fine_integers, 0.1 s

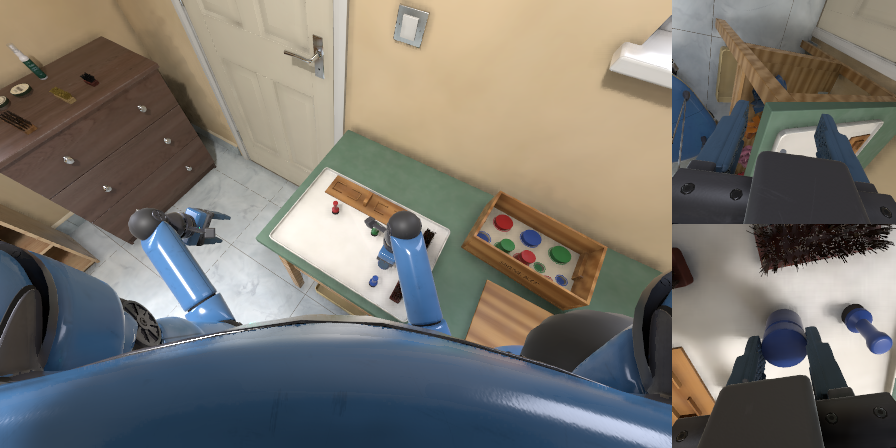R 369 -147 54, 0 0 -100, -86 51 0, 41. L 436 371 98, 40 -29 -87, 81 -34 48, 66. Base. Camera 92 3 817, 46 1 -89, 3 -100 0
36871,-14733,5383,-15555,27259,5,4118,43552,37116,9801,22284,14376,2483,6577,0,0,0

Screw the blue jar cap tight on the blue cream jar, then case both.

36783,-14830,5058,-8894,30100,-6,3130,43613,37080,9787,22292,14380,2477,6577,-1,-2,-2
